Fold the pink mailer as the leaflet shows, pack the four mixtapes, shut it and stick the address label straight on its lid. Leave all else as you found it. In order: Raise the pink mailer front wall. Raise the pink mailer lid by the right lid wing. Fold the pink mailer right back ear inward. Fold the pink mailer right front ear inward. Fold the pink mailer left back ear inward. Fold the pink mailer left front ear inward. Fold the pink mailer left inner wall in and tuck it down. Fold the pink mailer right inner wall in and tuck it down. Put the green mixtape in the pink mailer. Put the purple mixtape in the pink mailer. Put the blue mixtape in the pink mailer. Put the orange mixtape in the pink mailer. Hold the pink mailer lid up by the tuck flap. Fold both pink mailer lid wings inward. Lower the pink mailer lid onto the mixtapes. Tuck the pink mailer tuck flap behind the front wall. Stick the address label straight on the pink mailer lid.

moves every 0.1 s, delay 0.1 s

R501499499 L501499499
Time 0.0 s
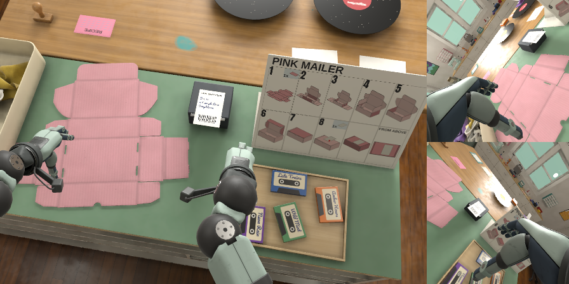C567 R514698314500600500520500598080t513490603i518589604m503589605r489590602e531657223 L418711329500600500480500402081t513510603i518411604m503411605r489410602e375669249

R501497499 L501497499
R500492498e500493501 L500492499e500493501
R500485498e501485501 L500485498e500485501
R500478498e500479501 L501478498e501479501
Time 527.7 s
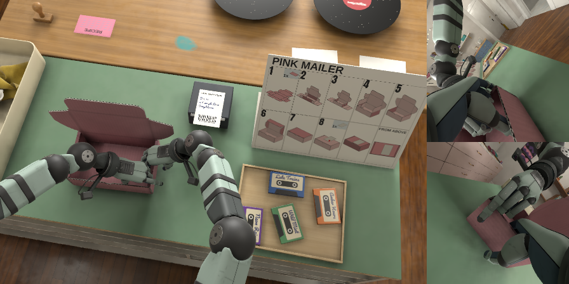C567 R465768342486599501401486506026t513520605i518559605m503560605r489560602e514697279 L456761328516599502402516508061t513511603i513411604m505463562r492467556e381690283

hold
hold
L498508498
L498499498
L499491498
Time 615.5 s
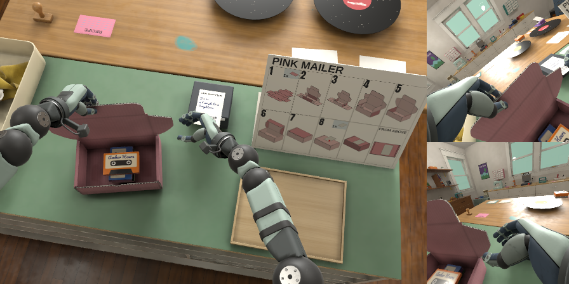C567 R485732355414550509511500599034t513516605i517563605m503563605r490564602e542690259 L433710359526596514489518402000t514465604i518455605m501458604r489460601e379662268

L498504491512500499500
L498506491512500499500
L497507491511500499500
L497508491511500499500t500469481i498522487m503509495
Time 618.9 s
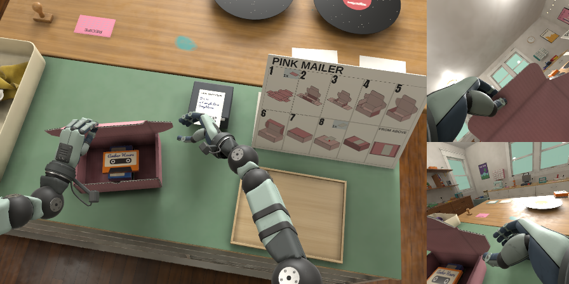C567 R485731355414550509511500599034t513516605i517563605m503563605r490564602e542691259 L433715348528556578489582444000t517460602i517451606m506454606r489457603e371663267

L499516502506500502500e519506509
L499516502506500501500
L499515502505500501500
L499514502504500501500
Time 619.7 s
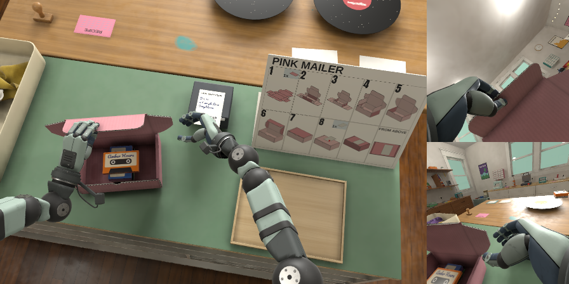C567 R485731355414550509511500599034t513516605i517563605m503563605r490564602e542690259 L433718349527544586488590458000t517461602i517452606m506453606r488456603e383663269

L499510501501500501500
L499512501503500501500
L499514500505500501500
L499516500507500501500
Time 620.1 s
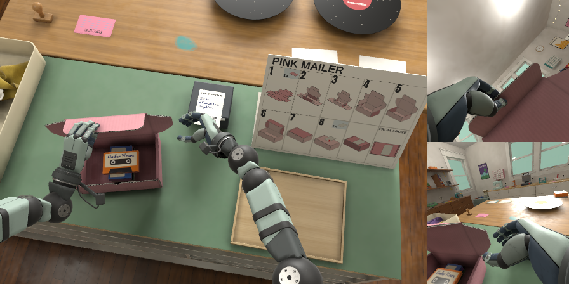C567 R485731355414550509511500599034t513516605i517563605m503563605r490564602e542690259 L433719349527539588488592463000t517461602i517452606m506453606r488456603e391664269

L499516500509500502500
L499515501509500501500
L499514501507500501500t502470480i499522489m498513494
L500512500505500501500
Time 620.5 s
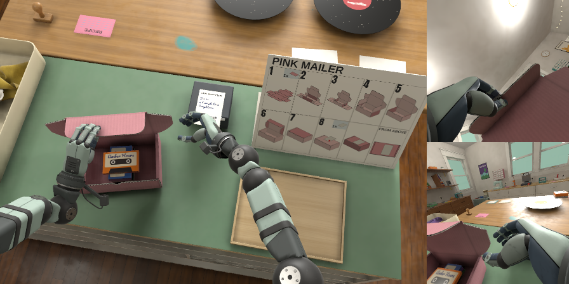C567 R485732355414550509511500599034t513516605i517563605m503563605r490564602e542690259 L433722349526526593486596477000t516463603i517453606m506453606r488456603e404670271

hold
L499507500
hold
hold
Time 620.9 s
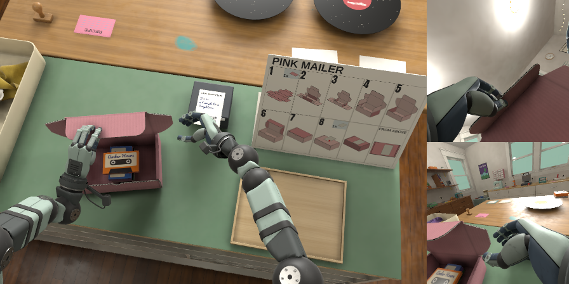C567 R485731355414550509511500599034t513516605i517563605m503563605r490564602e542690259 L433723349525522594485597481000t516463603i518453606m500454606r488456603e406672271

Lt502475486i498516493m503511495r502506497
Lt500491496i499506498m501503498r501502499
Lt500501500i502500500m500500499r499500500
Li504499500m500499500r499500500
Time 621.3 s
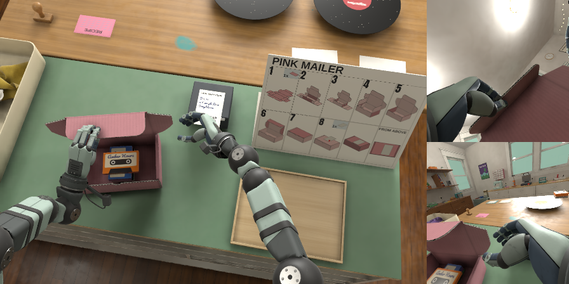C567 R485732355414550509511500599034t513516605i517563605m503563605r490564602e542690259 L433724349525523594485597481000t516464604i516452606m500452606r488454604e406672271

Lt500501500r500500499
Li501500500m500500499r501500499
Lt500503499i501498499m500498499r500498499
Lt499507500i500495499m500494499r501494499
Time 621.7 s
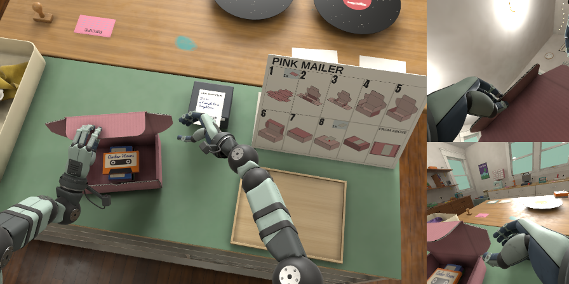C567 R485732356414550509511500599034t513516605i517563605m503563605r490564602e542690259 L433724349525523594486597480003t516466603i518449606m500450606r488452603e406672271

Lt498511501i500492499m501491499r500490498
Lt498513501i499489498m503488498r502489498
Lt498513501i499488498m503487498r502489498
Lt499513501i499487498m503486499r502488500
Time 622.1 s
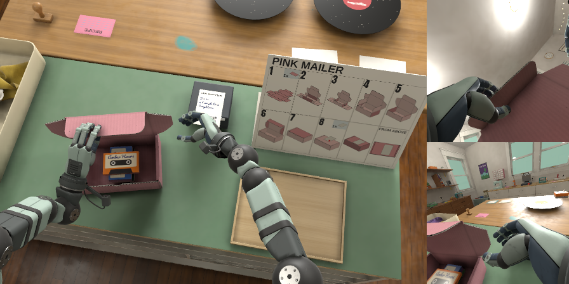C567 R485732356414550509511500599034t513516605i517563605m503563605r490564602e542690259 L432724349525524594486597480030t514479604i517435604m502437604r489439601e405672272

Lt499510500i500490499m503490500r501490501
R499499499 Lm501498501r500493501
Lm500503501r499499500
Li500501501m499504501
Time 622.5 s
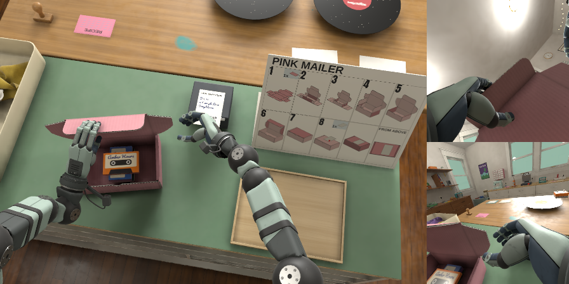C567 R485732356414550509511500599034t513516605i517563605m503563605r490564602e542690259 L433725349525524594485597479048t513488604i517425603m504429605r490430602e406672272

Li500503501m499503501r500502500
Li500504501m499503500
Li500505501
Li501505501m500503500
Li501505501
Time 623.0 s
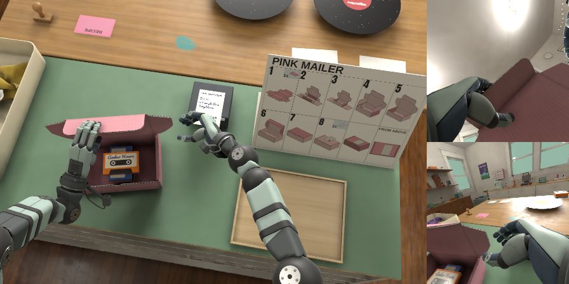C567 R485732356414550509511500599034t513516605i517563605m503563605r490564602e542690259 L433725349526524594485597479046t513489604i517428605m503432605r490432602e406672272

Li501505501
Li500505501
hold
hold
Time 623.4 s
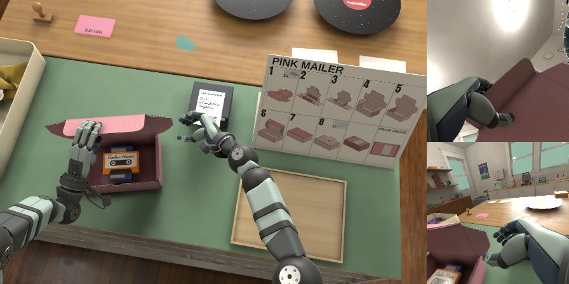C567 R485732356414550509511500599034t513516605i517563605m503563605r490564602e542690259 L433724349526524594485597479044t513489604i518431606m503433605r490432602e406672272

Li500504500
L499499499t500499501i500500499m500503500r500502500
L498495495499500498500t500499500m500501500r500505500
R500500500 L498490490497501497500t500490499i500504499m500503499
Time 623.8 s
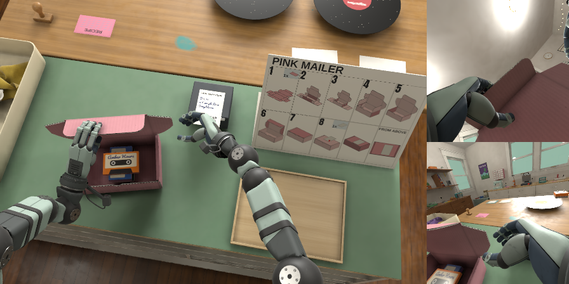C567 R485732356414550509511500599034t513516605i517563605m503563605r490564602e542690259 L433724349526524594486597479043t513488605i518431605m503434605r490433602e405672271

R500499500501500500500 L497485486495501496500t502477495i499512499m500506498
R499499500502500499500 L495482484493501495500t503467489i499519497m500510497
R500499500 L492486485491501494500t502477492i499514498m500507499
R500499501502500499500 L489491486490502492500t498516504i500496501m500497502
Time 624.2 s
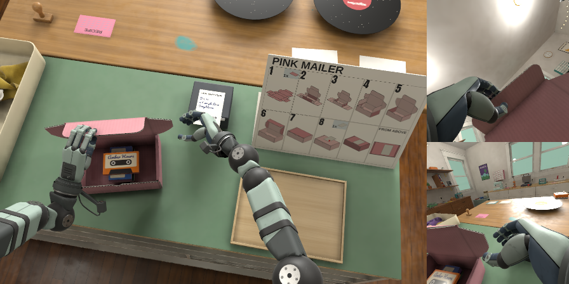C567 R486732356414551510511499599034t513516605i517563605m503563605r490564602e542690259 L431718343529532590492595469002t515459597i517446603m503443603r490436602e399663266

R500499502502501498500 L483494486488502491500t498526508i501489502
R500499503502501498500 L477495486487502491500t498525506i501489501
R500498502502500498500 L475496488487502491500t499510501i501495500m500498500
R500499502503500498500 L474498493487502490500t500503500i500501500
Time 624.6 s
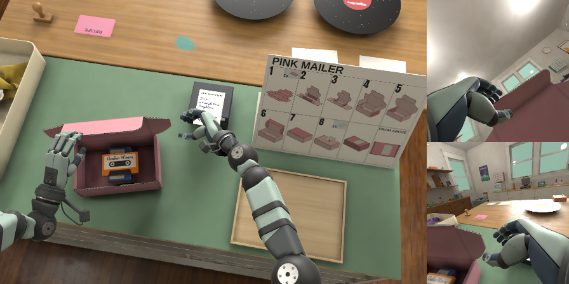C567 R486732358416553512511495599034t513516605i517563605m503563605r490564602e541690260 L423716337536543582503588452036t512485604i518435605m503437606r490436602e394655260

R500499502 L475500499487502490500
R500499502502500499500 L476502502487502491500
R499498502502500499500 L474504505487502491500
R499498502502500498500 L472505506487502490500
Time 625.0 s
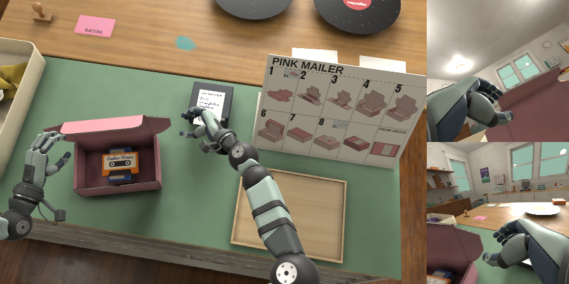C567 R486732359417553514511492599034t513516605i517563605m503563605r490564602e541691260 L413717338545553572513576436036t513485604i518437605m503437605r490436602e389653257

R500499502502500498500 L472506505487502490500
R501499502502500498500 L473507505487502491500
R501499501502500499500 L474507505487502491500
R500499500502500499500 L475508505487502491500
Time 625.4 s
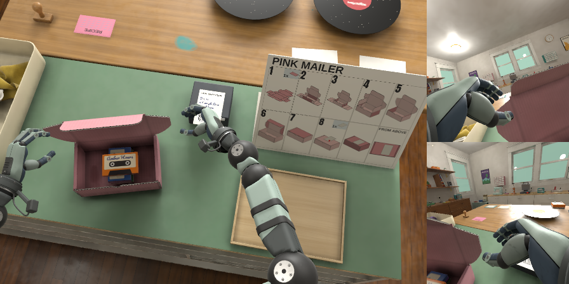C567 R487731360418555515511489599034t513516605i517563605m503563605r490564602e540691261 L402721340556559559521559422036t513485604i518437605m503437605r490436602e378653258

R500499500502501499500 L476508506487502490500e483506504
R500498500502501498500 L478509508487502490500
R501498501502500498500 L480509512488502491500
R500499501 L482510517488502491500
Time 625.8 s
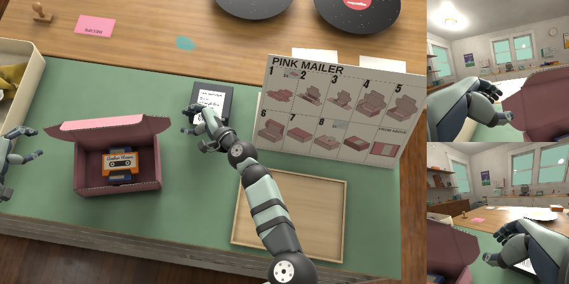C567 R487731361419557517511486598034t513516605i517563605m503563605r490564602e540690261 L394725344566560546525540412036t513485604i518437605m503437605r490436602e371656260

R500499501502500499500 L486511522487502491500
R499499501 L490512524487501491500
R496500501 L497512520490501493500
R492502502501500500500 L503511515494501496500
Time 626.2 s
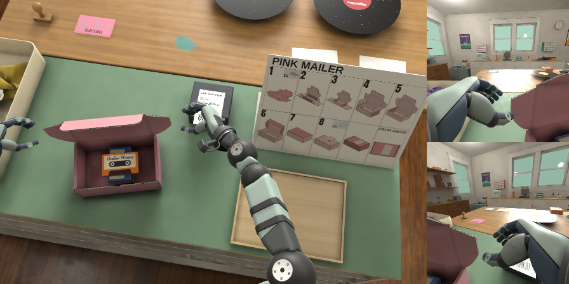C567 R487731362420557518511484598034t513516605i517563605m503563605r490564602e539691262 L390730353574558533527520406036t513485604i518437605m503437605r490436602e366663266

R488504502 L509508509497500498500
R487506501 L512505504
R491504500 L508502501
hold
